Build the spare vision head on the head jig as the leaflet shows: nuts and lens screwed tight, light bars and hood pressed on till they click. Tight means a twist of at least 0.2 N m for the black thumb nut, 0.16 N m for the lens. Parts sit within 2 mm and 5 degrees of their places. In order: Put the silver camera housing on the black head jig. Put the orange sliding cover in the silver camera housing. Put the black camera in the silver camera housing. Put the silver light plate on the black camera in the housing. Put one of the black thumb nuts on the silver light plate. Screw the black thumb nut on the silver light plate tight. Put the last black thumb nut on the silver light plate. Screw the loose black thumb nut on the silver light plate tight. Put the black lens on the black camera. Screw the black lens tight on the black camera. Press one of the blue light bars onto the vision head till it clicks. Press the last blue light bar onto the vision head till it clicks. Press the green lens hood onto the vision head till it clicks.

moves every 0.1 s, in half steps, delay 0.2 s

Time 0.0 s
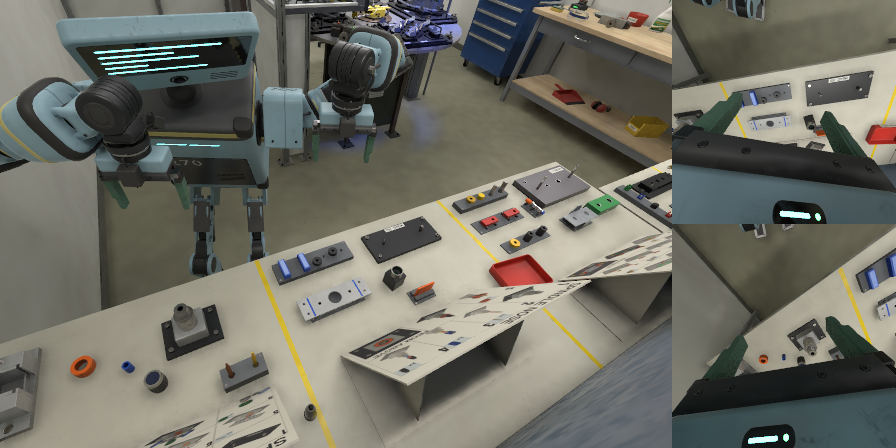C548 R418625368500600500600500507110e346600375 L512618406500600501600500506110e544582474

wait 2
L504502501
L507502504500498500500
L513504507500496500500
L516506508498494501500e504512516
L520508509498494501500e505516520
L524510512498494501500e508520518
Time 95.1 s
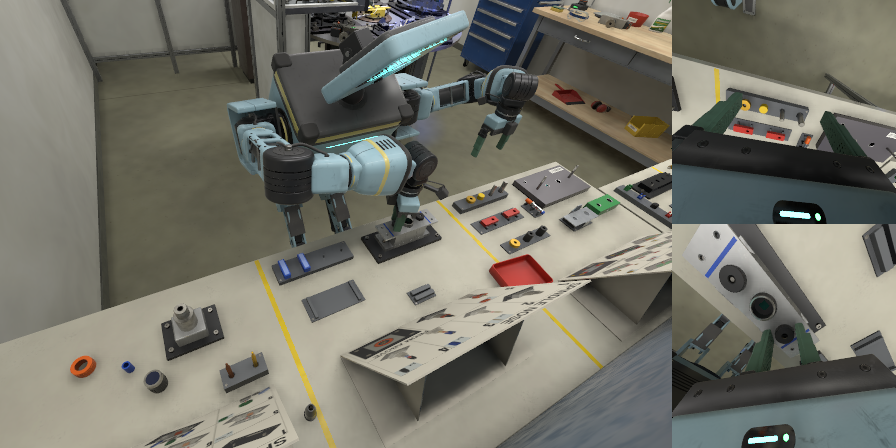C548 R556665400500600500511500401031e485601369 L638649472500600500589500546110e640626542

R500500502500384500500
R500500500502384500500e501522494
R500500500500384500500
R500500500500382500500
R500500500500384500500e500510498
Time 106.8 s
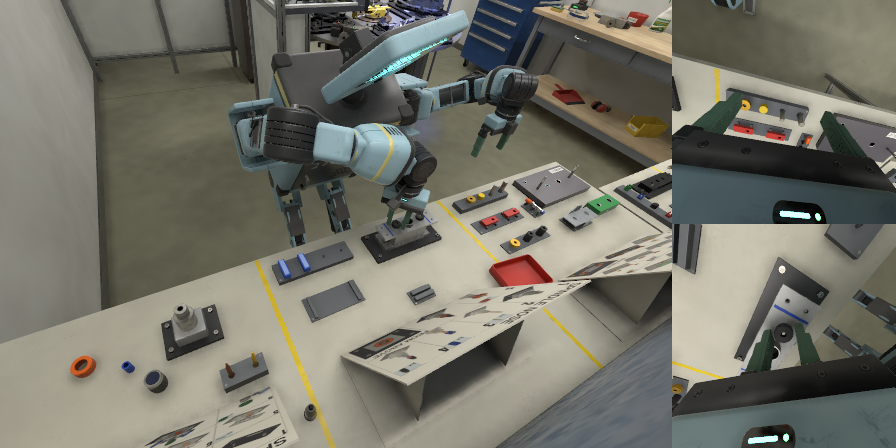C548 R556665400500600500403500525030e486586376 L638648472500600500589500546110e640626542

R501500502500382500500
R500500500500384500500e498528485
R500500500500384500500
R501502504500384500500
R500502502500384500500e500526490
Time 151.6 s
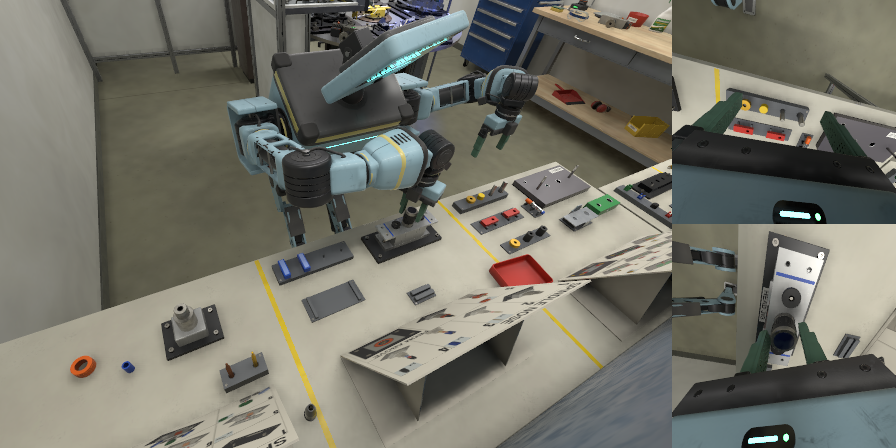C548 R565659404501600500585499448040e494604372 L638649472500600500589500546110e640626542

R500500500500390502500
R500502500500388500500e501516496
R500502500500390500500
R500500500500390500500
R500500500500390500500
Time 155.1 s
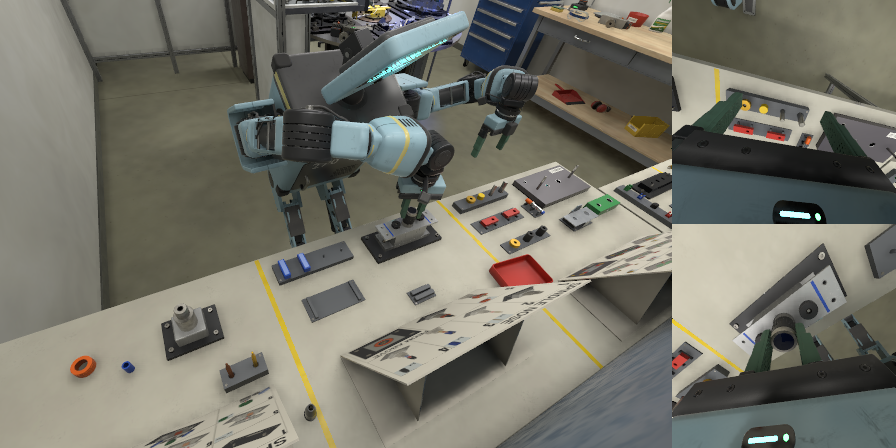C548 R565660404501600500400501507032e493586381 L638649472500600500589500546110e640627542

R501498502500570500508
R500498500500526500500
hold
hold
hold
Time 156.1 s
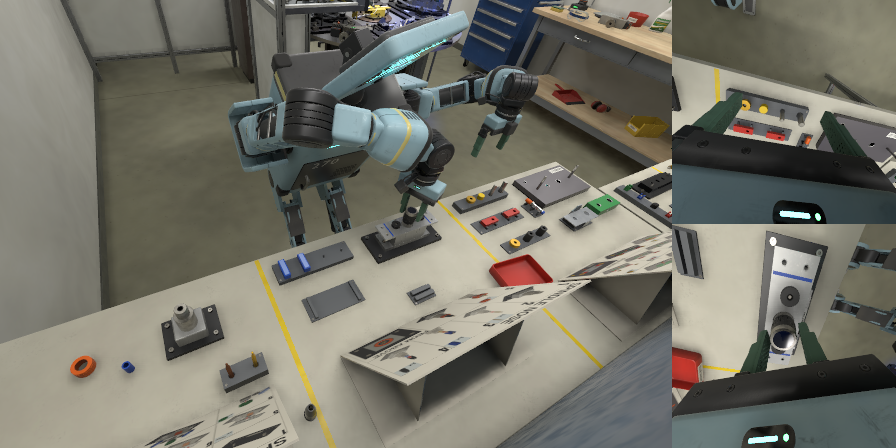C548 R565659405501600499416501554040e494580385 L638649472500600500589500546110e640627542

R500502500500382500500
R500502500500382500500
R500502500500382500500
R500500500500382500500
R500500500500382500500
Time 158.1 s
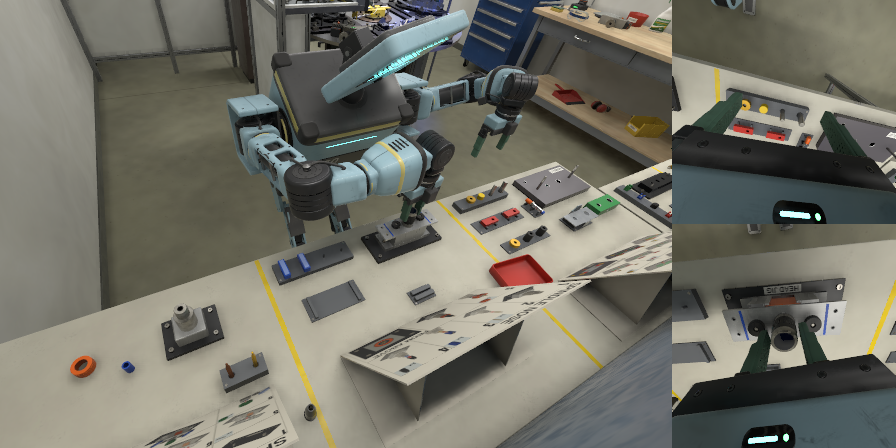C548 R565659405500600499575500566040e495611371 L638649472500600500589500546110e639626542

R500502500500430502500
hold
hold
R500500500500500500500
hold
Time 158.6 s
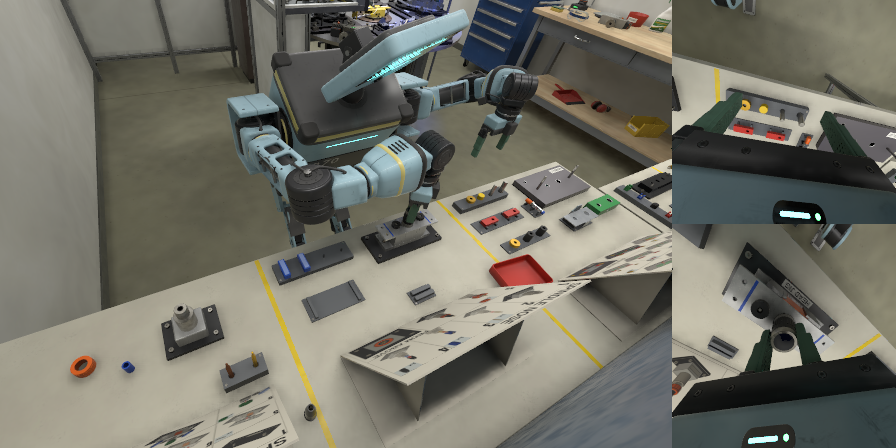C548 R565660405500600499520501598032e496614370 L638649472500600500589500546110e639626542

hold
R500500500500546500500
R500500500500592500500
R500500500500610500500e497480503
R500500500500610500500
R500500500500610500500
R500500500500610500500
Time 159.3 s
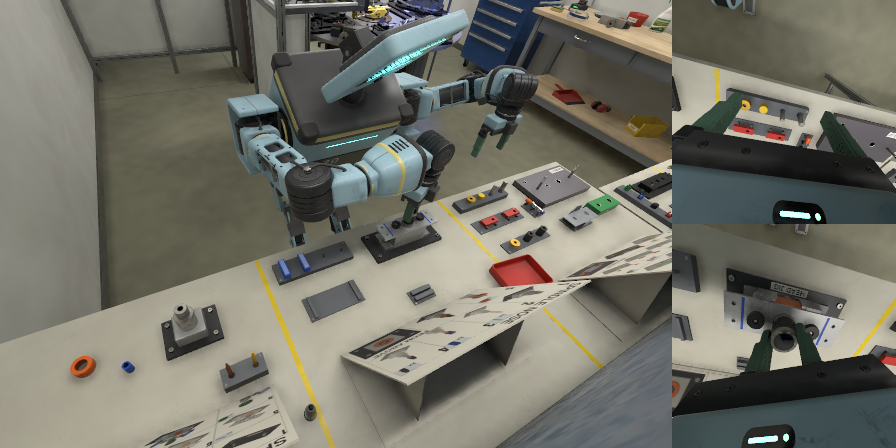C548 R565660405500600499567500574032e496611371 L638649472500600500589500546110e640626542

R500500500500610498500
R500498500500612498500e493478502
R500498500500612500500
R500498500500610500500
R500498500498610500500
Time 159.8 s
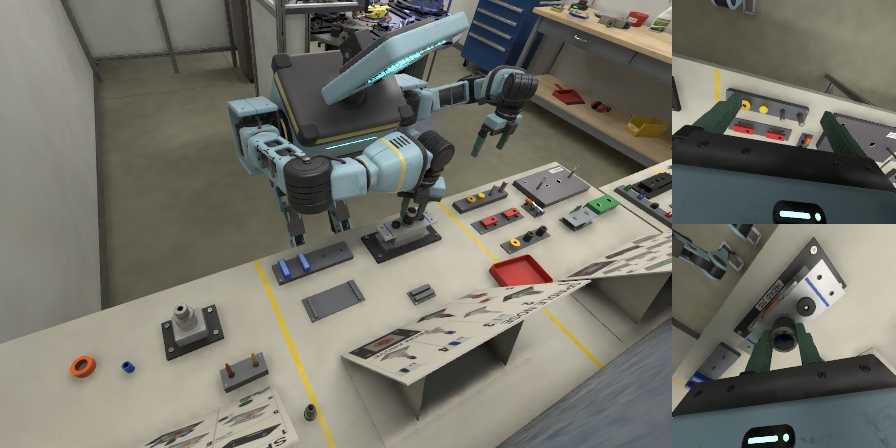C548 R565660405500600500598500480032e495607371 L638648472500600500589500546110e640627542

R500498500498612500500e496474507
R500498500498610500500
R500498500500610500500
R500498500498610500500e496472509
R500498500498610500500
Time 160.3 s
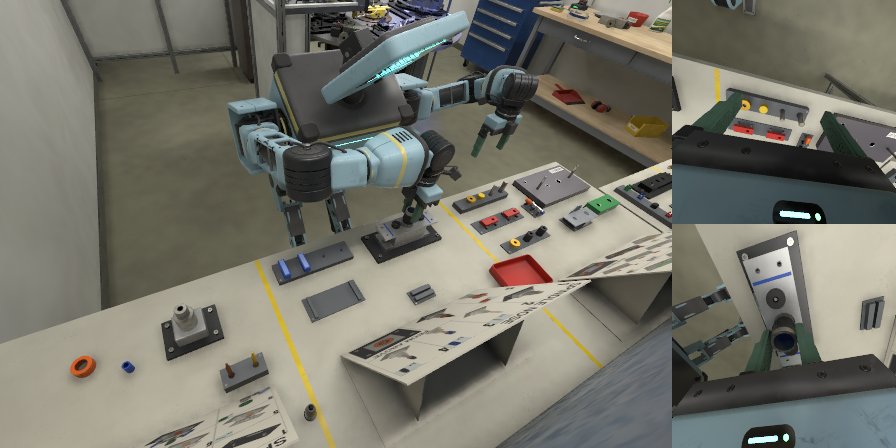C548 R565660405500600500533500405032e494601373 L638649472500600500589500546110e640626542

R500498500498610500500
R500498500500610500500e498466516
R500498500500610500500
R500498500498612500500
R500498500498610500500
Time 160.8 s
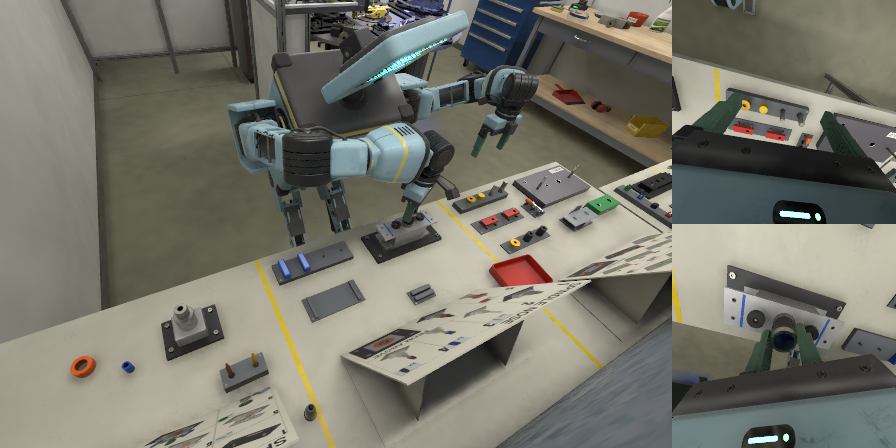C548 R565660405500600500436501423032e493594376 L638649472500600500589500546110e640626542

R502498500500610500500
R502498500500612502500
R501498502500604502500
R502498500500566500500
R500498500500526500500
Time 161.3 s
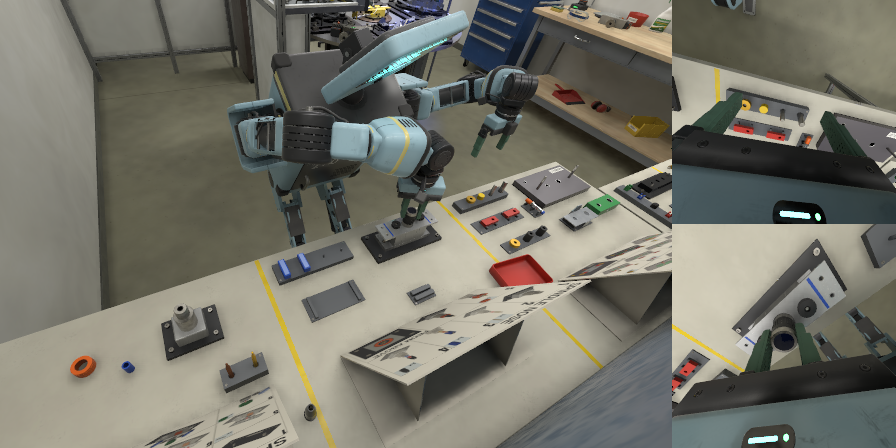C548 R565660404500600500401500515031e494586381 L638648472500600500589500546110e640626542

R500498498500508500500
hold
hold
hold
hold
R500498500500502500515
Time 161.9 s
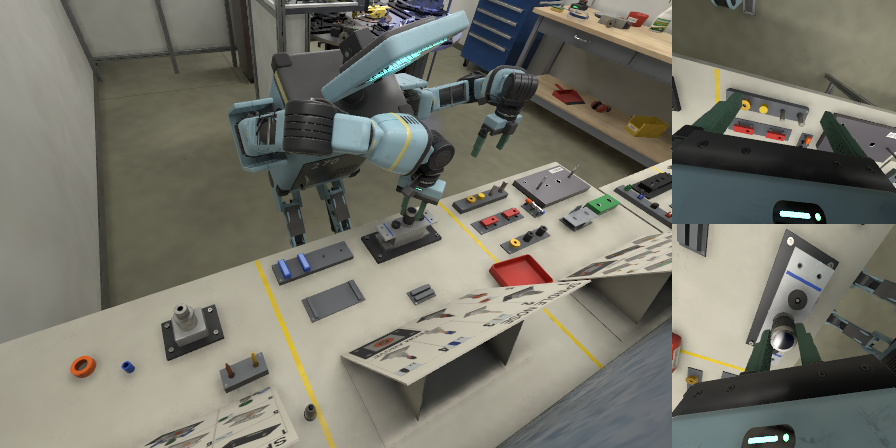C548 R565660405500600500410500543032e494584382 L638649472500600500589500546110e640626542

R500498500500502500508
hold
hold
hold
hold
R496472499500498500500
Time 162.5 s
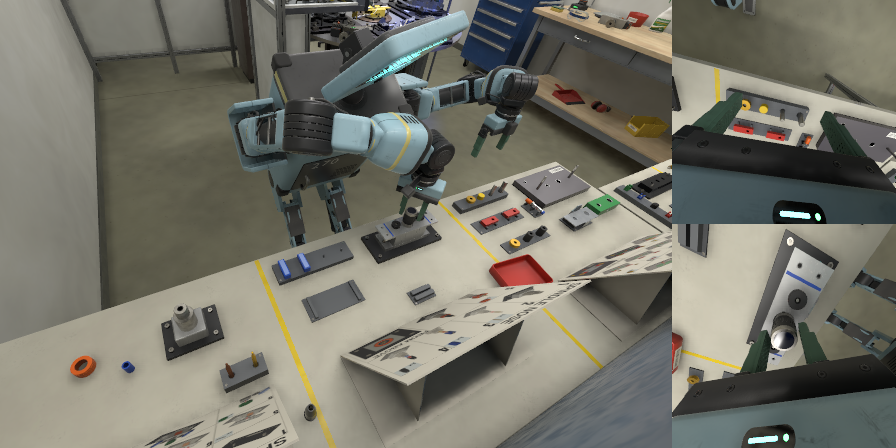C548 R565659405500600500410500543040e494584382 L638649472500600500589500546110e640626542

R487446495500494500500e478494490
R457452483500482500500e449498473
R423478468500472500500e423514452
R407500460500468500500e409530442
R403514459500468500497
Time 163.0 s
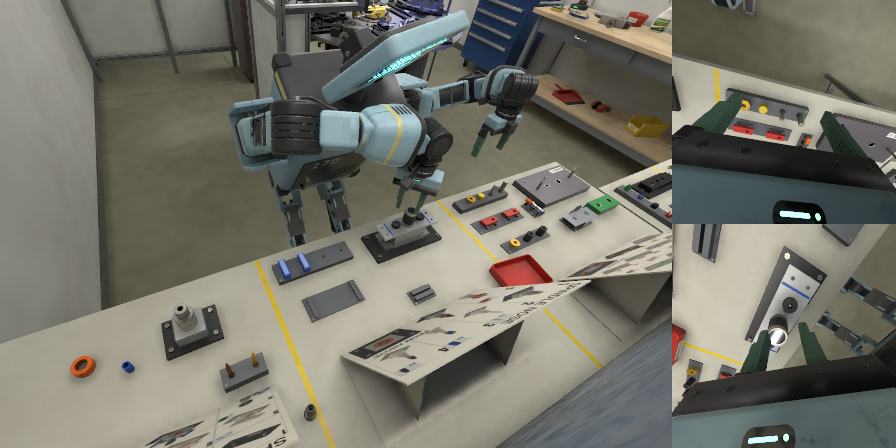C548 R559651402500600500406500535040e488583380 L638649472500600500589500546110e640626542

R404522462500468502500
R406524464500468502500
R406526464500468502500
R404526462501468502500
R404528462501468502500
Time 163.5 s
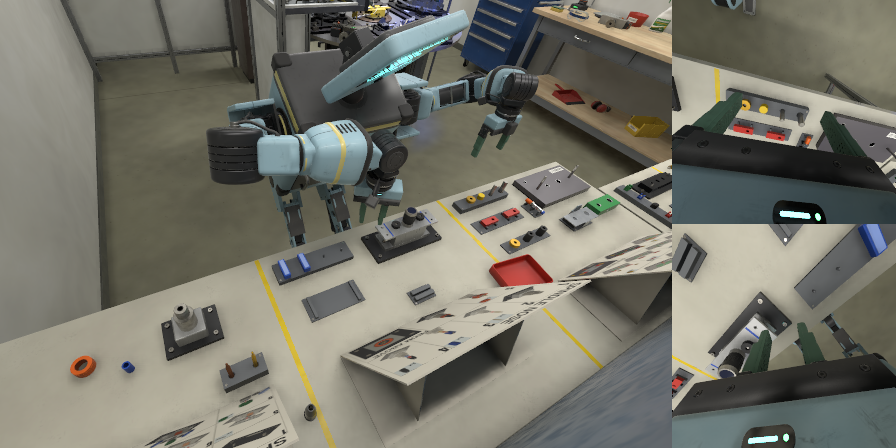C548 R533655392501600499400501505037e462590368 L638649472500600500589500546110e639626542

R406528462500468500500e397534501
R408530463500468500500e397534509
R410534463500468502500
R416540467500470502500
R427544471500472500500
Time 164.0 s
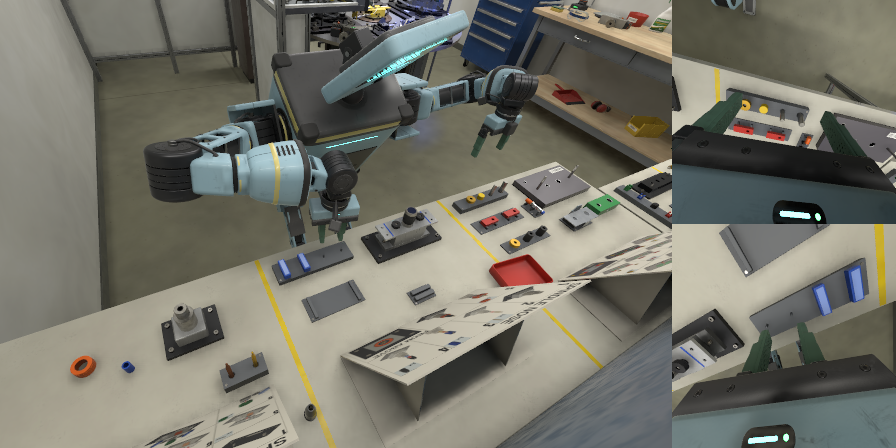C548 R508663381501600500403501475037e434600366 L638649472500600500589500546110e640626542

R449540481500478500500
R474534489500484502500
R491520496
R498508500
hold
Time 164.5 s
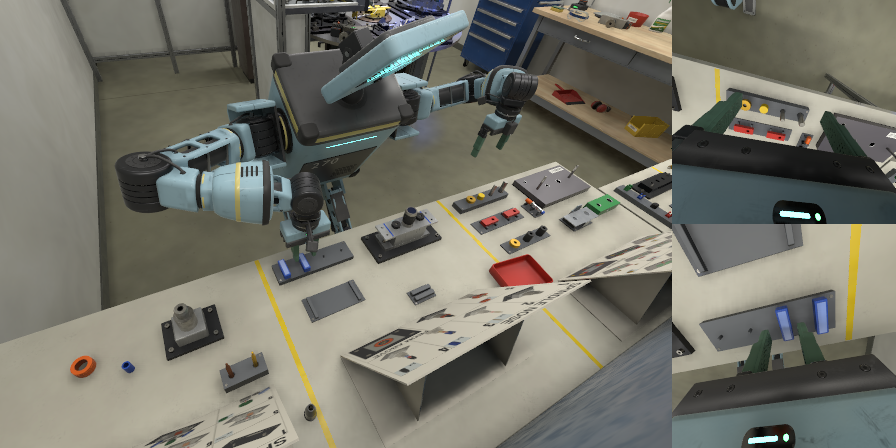C548 R493673375500600500411500455037e416611370 L638648472500600500589500546110e639626542

R500500500
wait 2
R498518500
R498534500
R498534500
R500524500e500502498
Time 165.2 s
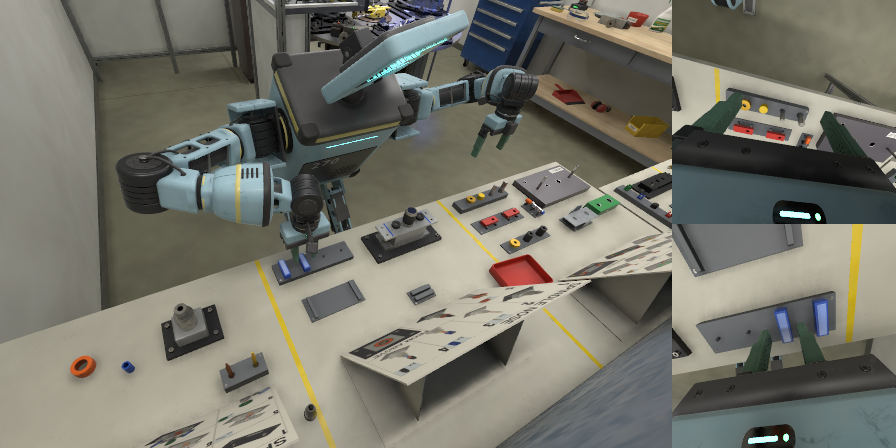C548 R493675375500600500411500455037e416612370 L638649472500600500589500546110e640626542

R500512500
hold
R500500500
R500500500500498500463
hold
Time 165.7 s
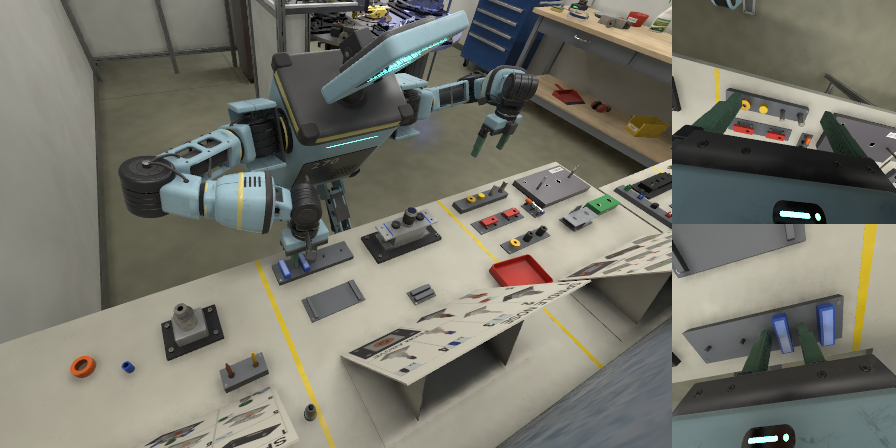C548 R493681375500600500411500455037e417613369 L638649472500600500589500546110e640626542

R500500500500500500500
hold
hold
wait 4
Re499520498
Re495532497
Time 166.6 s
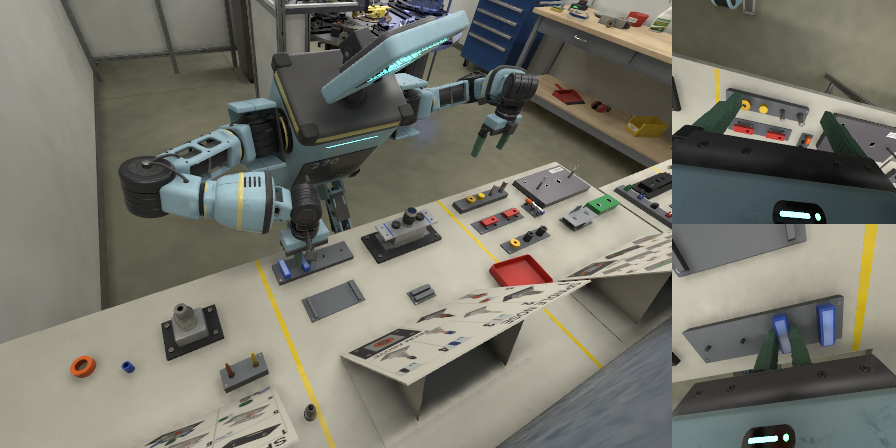C548 R493681375500600500411500455017e417614369 L638649472500600500589500546110e640626542

Re495534497
Re497530497
R500496500e498526500 Le502504499
R500470500
R500440500
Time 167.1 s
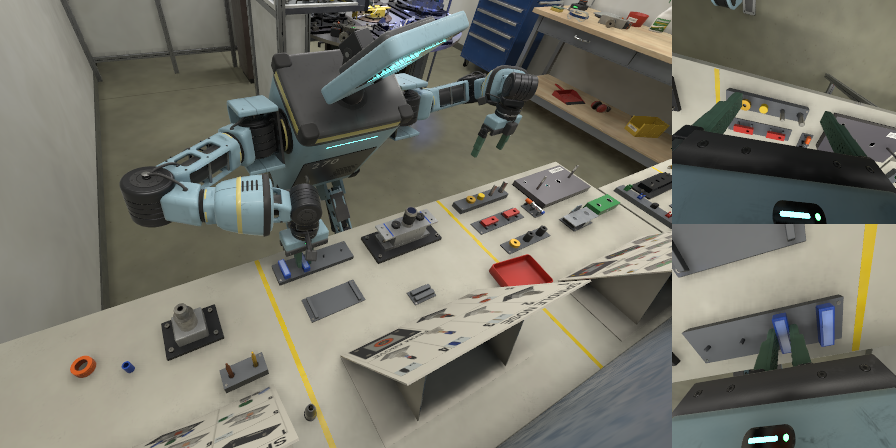C548 R493681375500600500411500455017e416620369 L638649472500600500589500546110e640627542

R504414501
R509400504
R522398510
R537404516e546446489
R558416525e565440485
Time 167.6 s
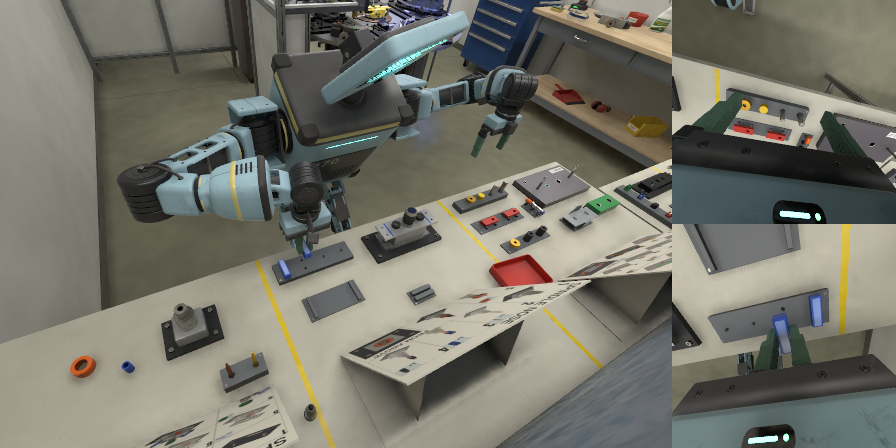C548 R494663376500600500411500455017e417616369 L638648472500600500589500546110e640627542

R575432531
R588456536
R594472538
R599486541
R599496541e605472501
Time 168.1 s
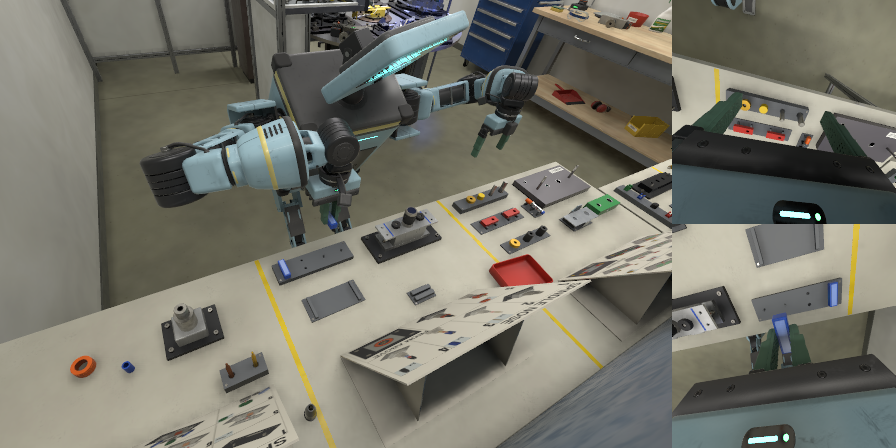C548 R510643383499600500411499455017e436602365 L638649472500600500589500546110e640627542

R601500542
R599500541
R599500541
R599500541
R601502542
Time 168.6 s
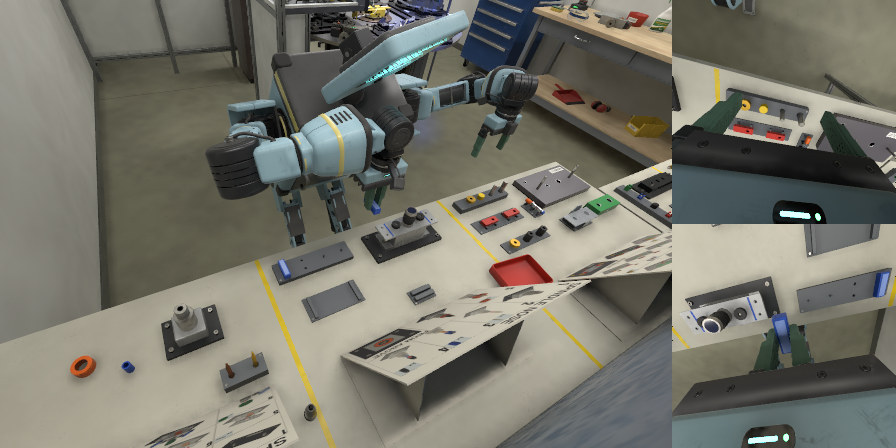C548 R537641394499600500411499455017e466595366 L638649472500600500589500546110e640627542

R599504541
R599508541
R597518539
R592536537
R581552533
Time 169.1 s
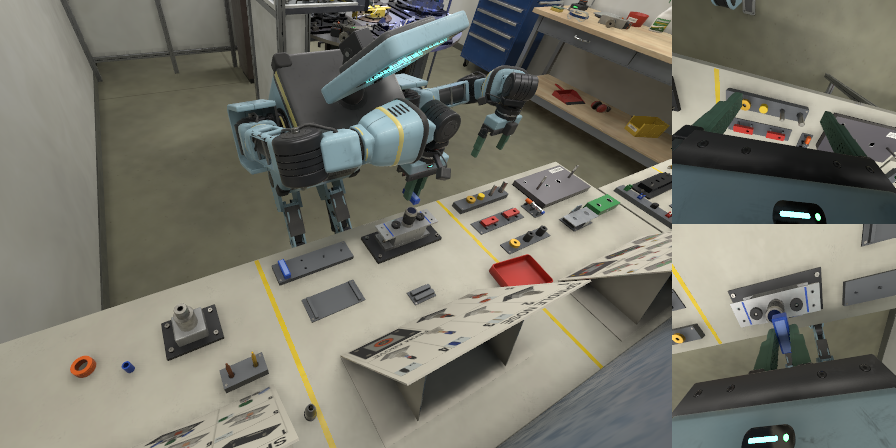C548 R564642406499600500411499455017e493594376 L638649472500600500589500546110e640627542

R556566522e552548521
R532574510e534564502
R514560503e518554494
R504538499
R500518500
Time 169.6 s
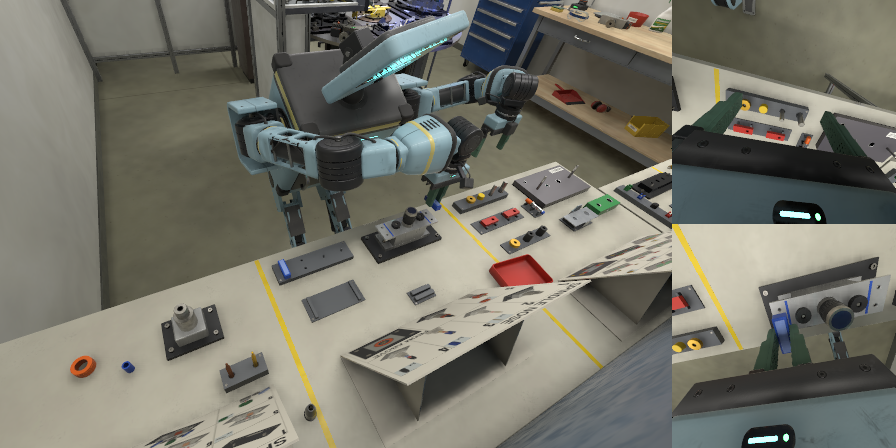C548 R582657414499600500411499455017e511605384 L638649472500600500589500546110e640627542

hold
hold
hold
hold
R500504498502502500500
R500510498502502499500
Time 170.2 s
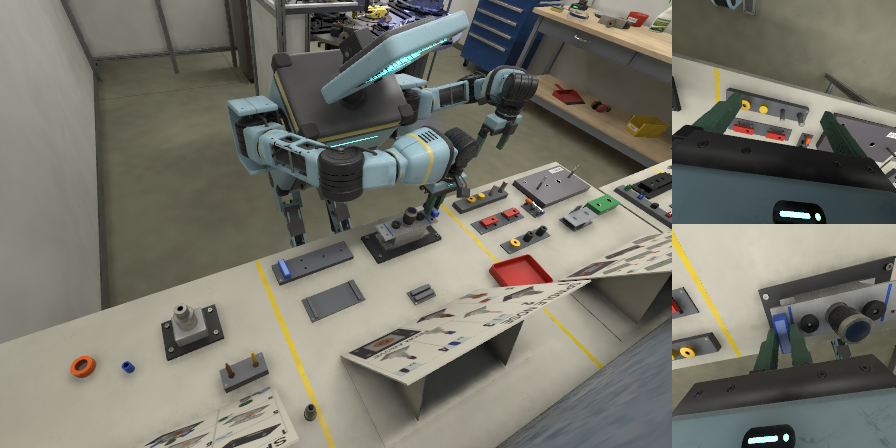C548 R583662414500600500411500455017e511609383 L638649472500600500589500546110e640627542

R500514498
R498514500
R498514500
R500516500
R500516500
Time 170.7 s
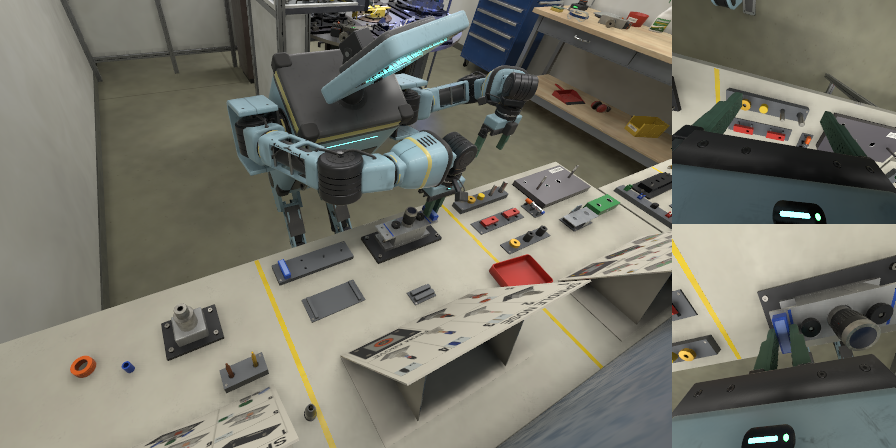C548 R583665413501600501410501456017e511610382 L638649472500600500589500546110e640627542

R500514500
hold
hold
R500506502
R500498502
hold
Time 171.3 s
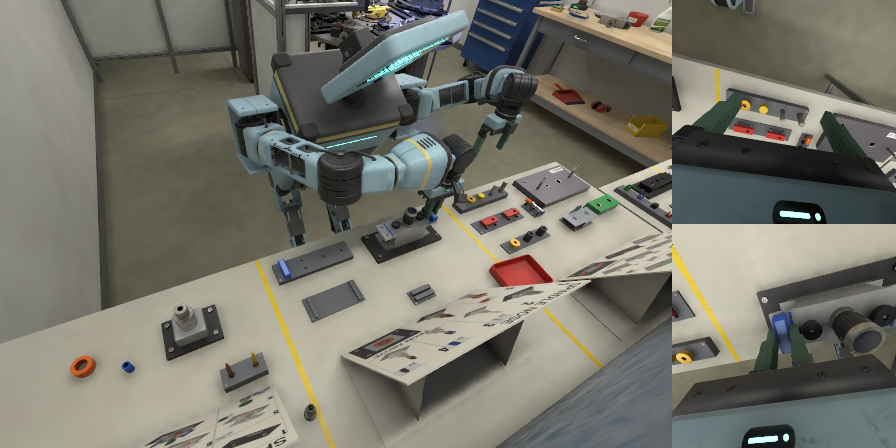C548 R583666413501600500410501455017e511611382 L638649472500600500589500546110e640627542

hold
R500496500
hold
R500496500502500500515
R500496500502500500505
hold
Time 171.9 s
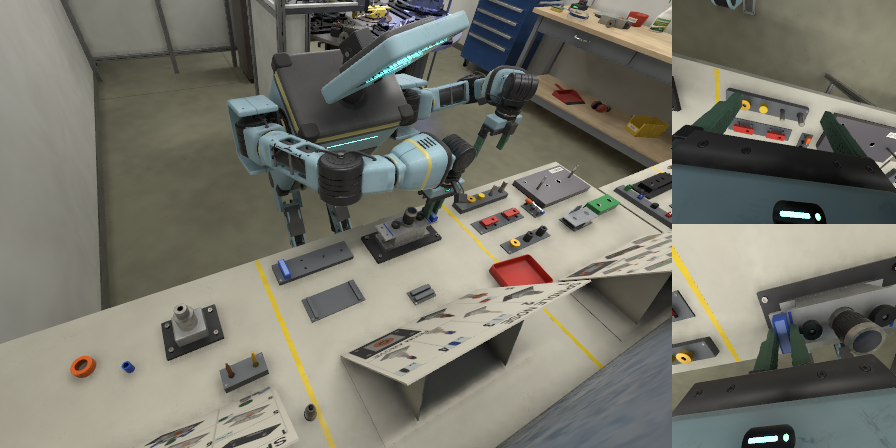C548 R583666413501600500411501455017e511611382 L638649472500600500589500546110e640627542

R498500500
hold
hold
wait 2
R498466500
R495430497
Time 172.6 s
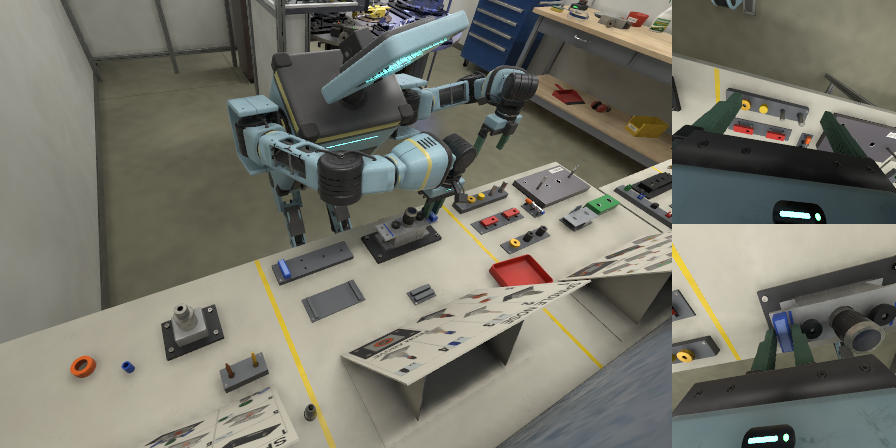C548 R583665413500600501410501455022e511611382 L638649472500600500589500546110e640627542

R482408491
R463404484500500500516
R440416475
R422436466
R409458461
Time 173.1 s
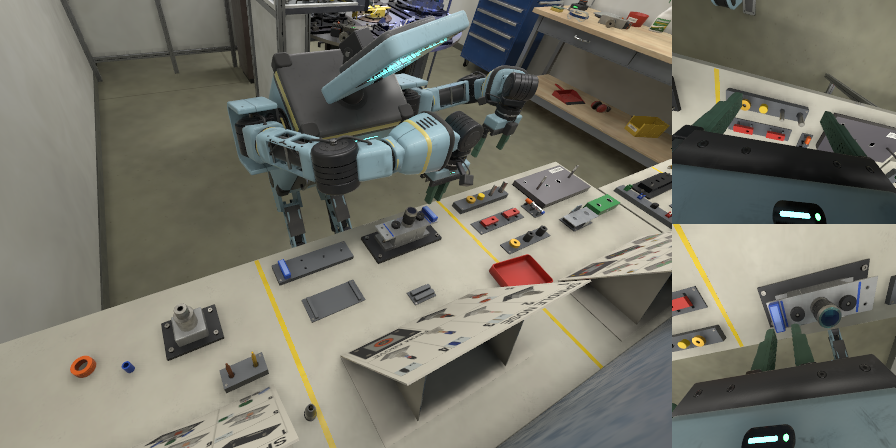C548 R580650412500600501410501455022e507602381 L638649472500600500589500546110e640627542

R401474459500498502500
R398490456
R396498455
R396502455
R396502455
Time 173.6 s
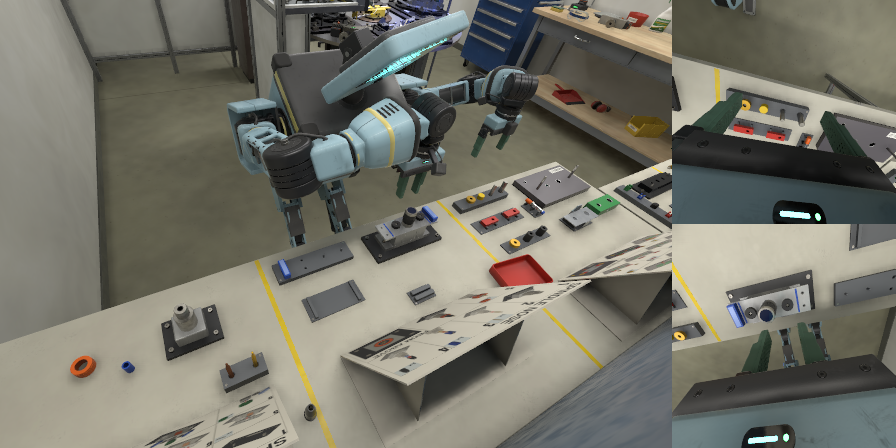C548 R554637401501600501411501455038e484598370 L638649472500600500589500546110e640627542

R396502455500500502500e389510481
R396502455e380494495
R398502456e382496503
R395502457e385514506
R398504456e392526510
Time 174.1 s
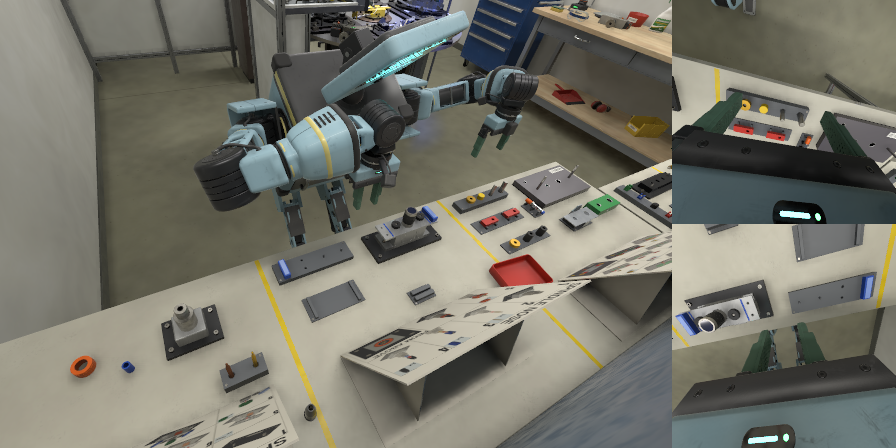C548 R527637389501600500411501455038e455600363 L638649472500600500589500546110e640627542

R398506456e395532517
R399518458e399536524
R403534459e404542530
R417554463
R429574470
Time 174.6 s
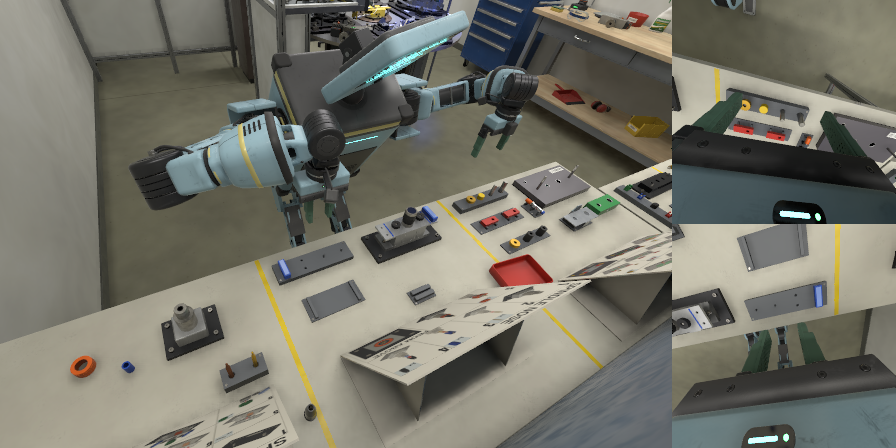C548 R499639377501600500411501455038e425607367 L638649472500600500589500546110e640627542

R450592479
R467600485
R484596492
R495584497
R500558500498498500500
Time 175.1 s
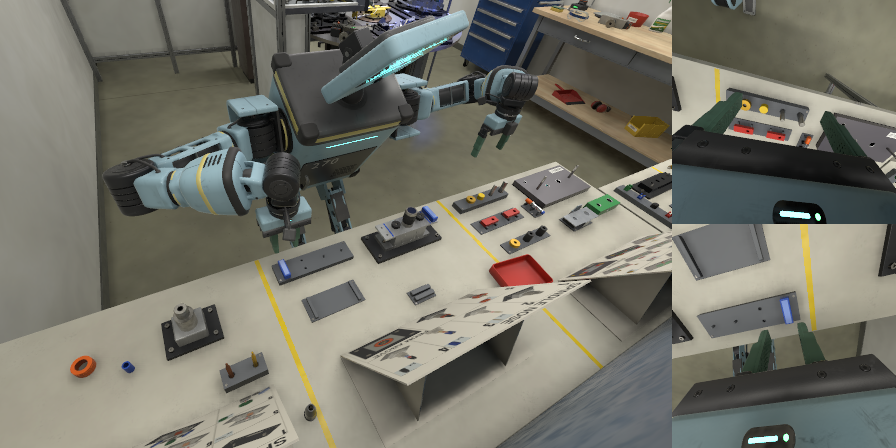C548 R482657370500600501411500455038e406620375 L638648472500600500589500546110e640627542

R500534502e500504502
R500514500
hold
hold
R500500500
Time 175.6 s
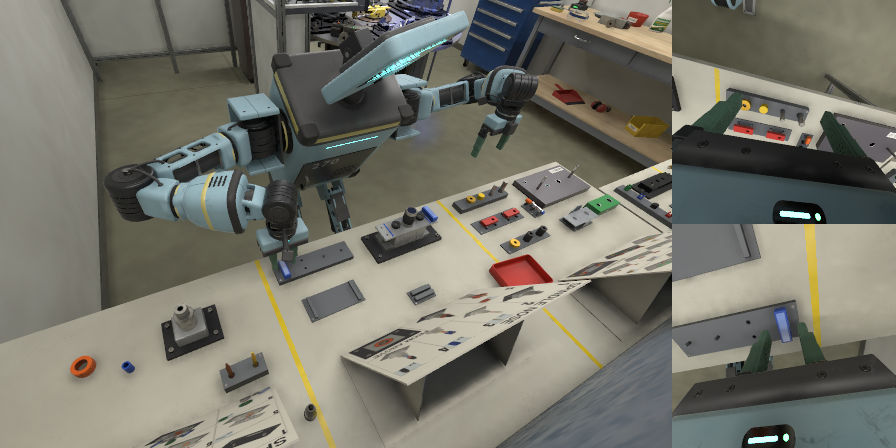C548 R481674369500600500411500454038e404624377 L638649472500600500589500546110e640627542

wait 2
R500518502500502500500
R500536502
R500534502
R500524500
hold
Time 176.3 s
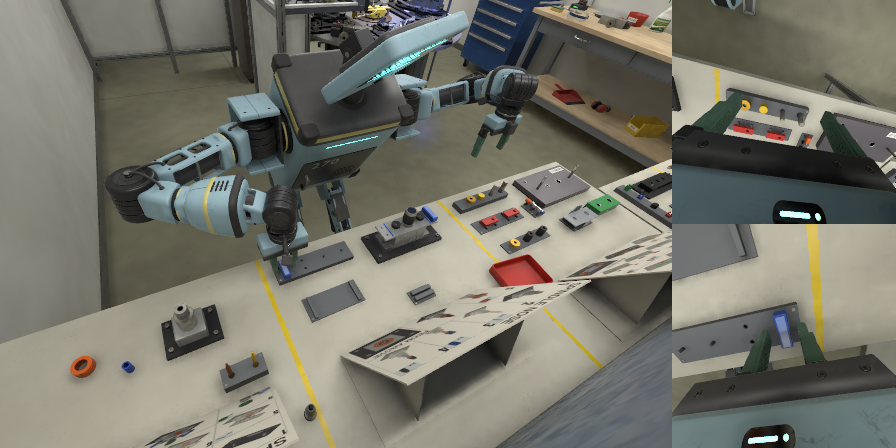C548 R481679369500600500411500455038e404626377 L638649472500600500589500546110e640627542

R500504500
hold
R500500500500500500462
hold
hold
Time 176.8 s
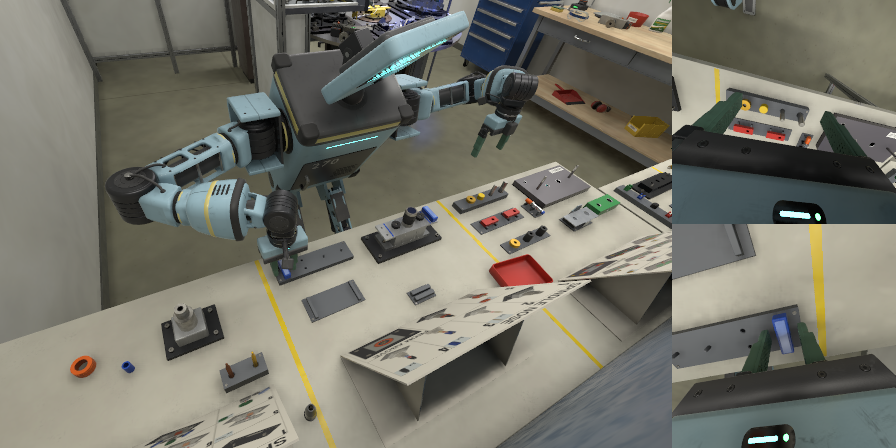C548 R481681369500600500411500455037e403627377 L638649472500600500589500546110e640627542

hold
hold
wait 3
R507472504
R518446509
R545438517
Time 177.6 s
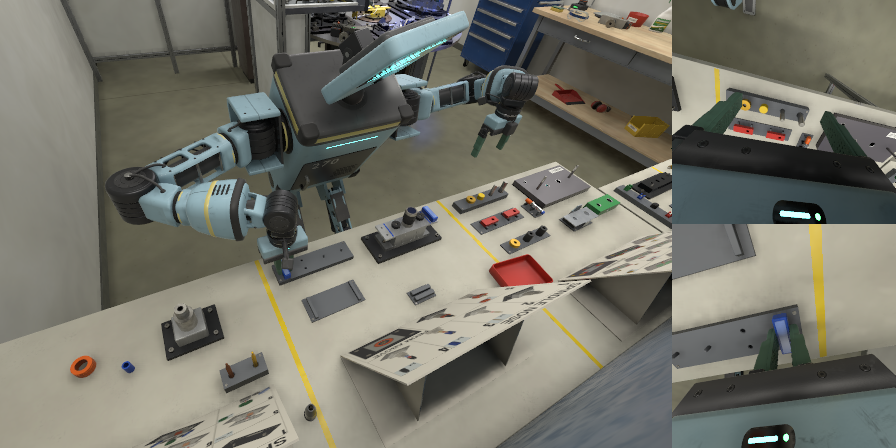C548 R481681369500600500411500455017e403627377 L638649472500600500589500546110e640627542

R570446526e571466454
R585456532
R590464535
R592470535
R592472535
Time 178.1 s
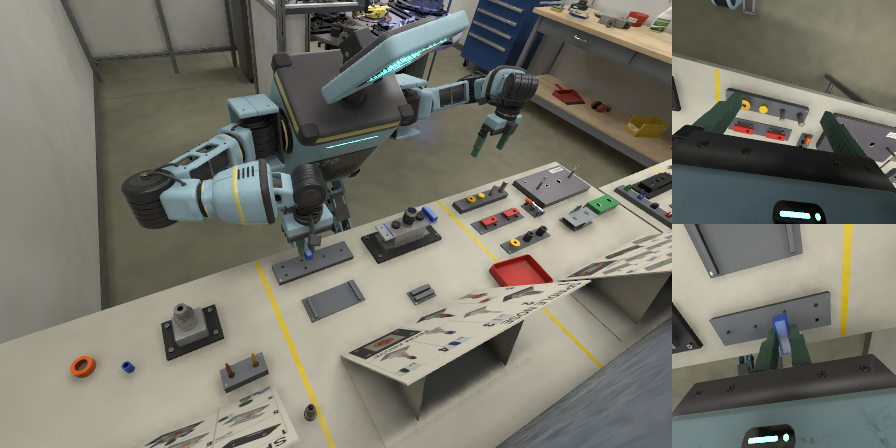C548 R495667375500600500411500455017e418620368 L638648472500600500589500546110e640627542

R594474536e608468480
R594474536
R592476535
R592478535
R594484536
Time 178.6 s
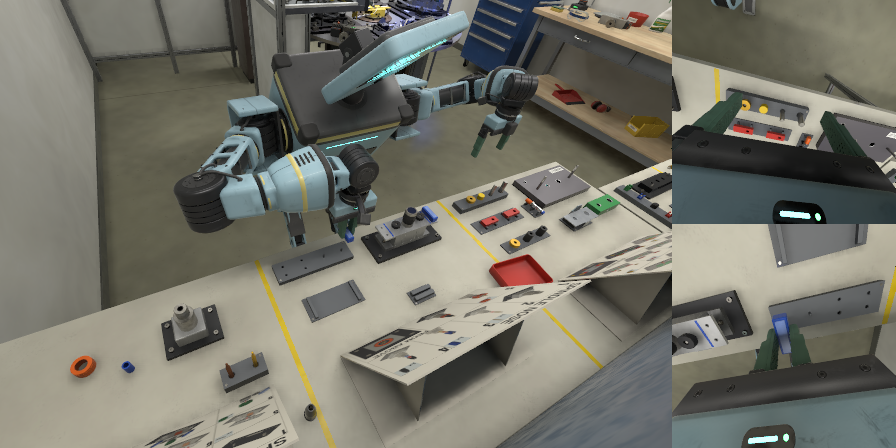C548 R522659386500600500411500455017e447612360 L638649472500600500589500546110e640627542

R592490535
R579508530
R560524523
R532532512
R509528504
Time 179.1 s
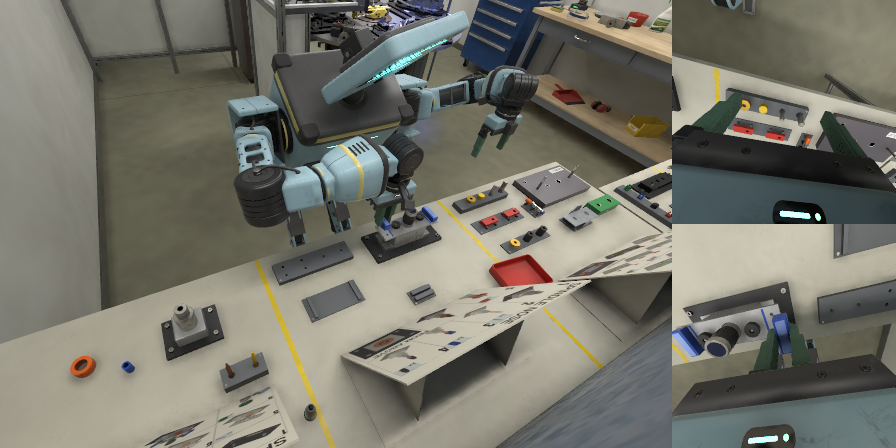C548 R546657395500600500411500455017e473609363 L638649472500600500589500546110e640627542

R500516500
hold
hold
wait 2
R498504500502500500500
R498510500
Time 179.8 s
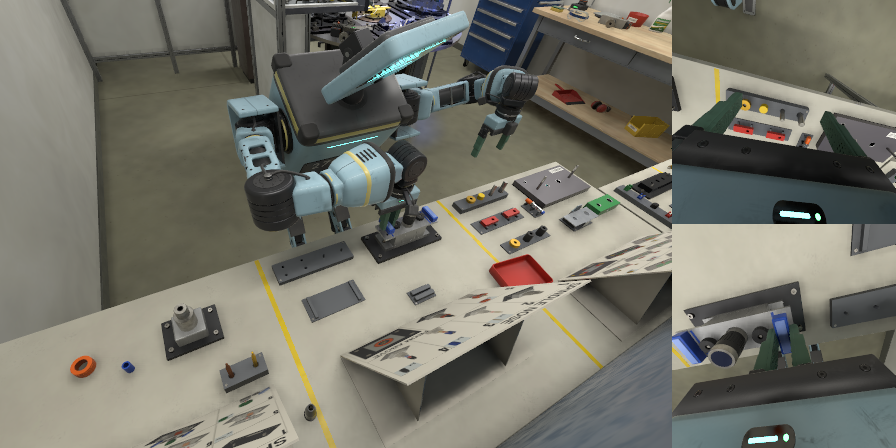C548 R548662396500600500411500455017e478612363 L638649472500600500589500546110e640627542

R498514500
R500514500e500500500
R500514500
R500514500
R500516500
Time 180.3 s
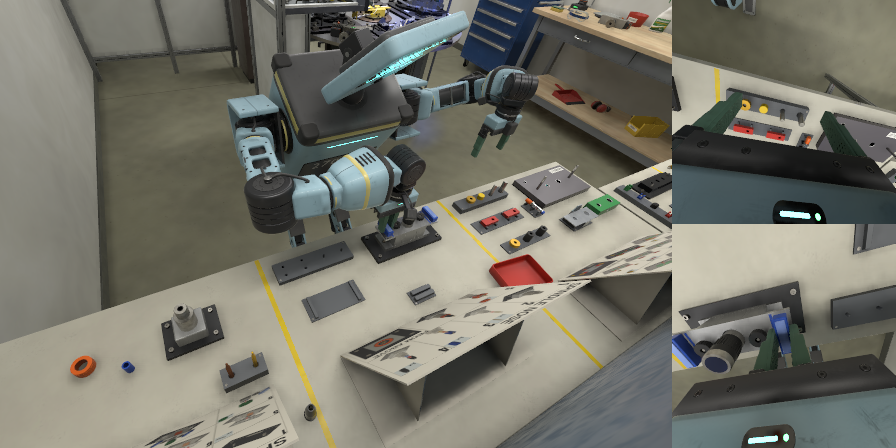C548 R548665396500600501411500455017e477613363 L638648472500600500589500546110e640627542

R500514500
R500514500501500502500
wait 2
R500506500
R500500500
R500498500
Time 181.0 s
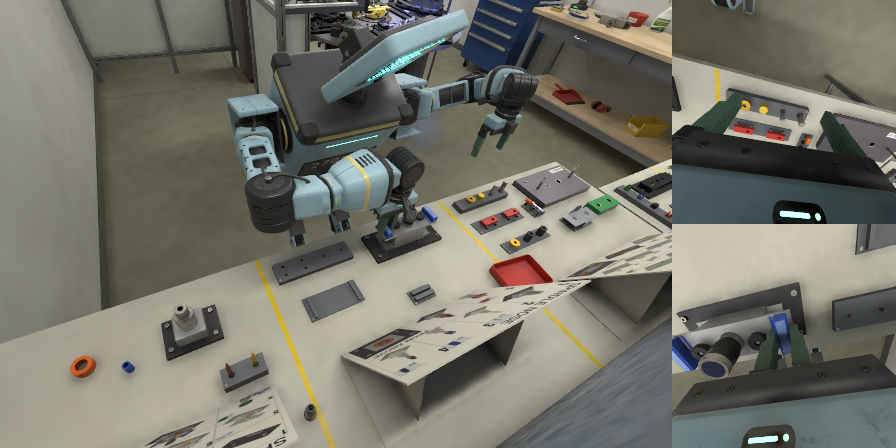C548 R548666396500600500411500455017e477613363 L638649472500600500589500546110e640627542

hold
hold
R500498502502500500514
R500498502502500500505
hold
hold
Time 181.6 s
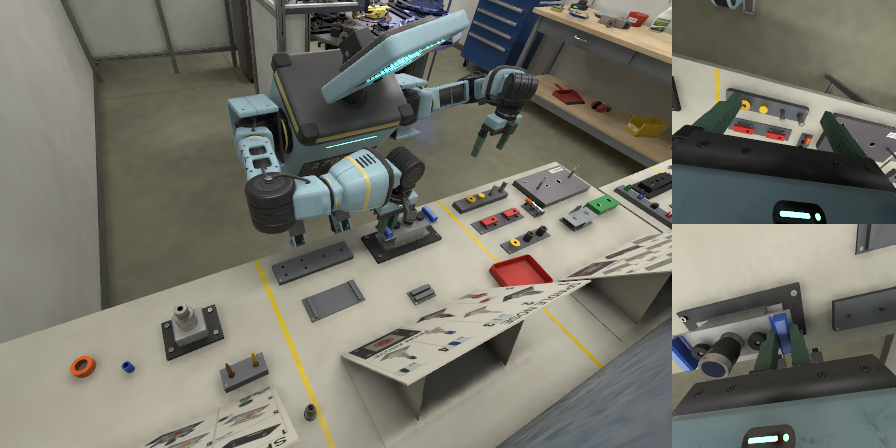C548 R548666396500600501411500455022e477613363 L638648472500600500589500546110e640627542

hold
hold
R500482498500498500500
R500464498500494500500
R500458500498488500500
R500464502498484500538
